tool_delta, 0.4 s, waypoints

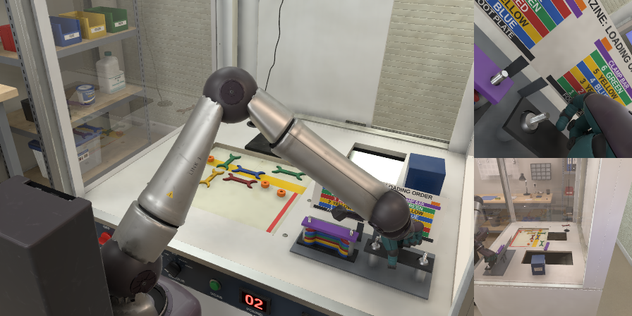R 364 643 702, 23 97 -5, 47 -6 88, 23, tips 16 21 106, 17 73 108, 7 45 63, -10 43 57, -22 42 52. Base. Camera 693, 0 49 87, 100 -1 0

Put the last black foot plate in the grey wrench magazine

R504499518493500501485t500503499i501495499m500500500r500500500l500500500 B500500500
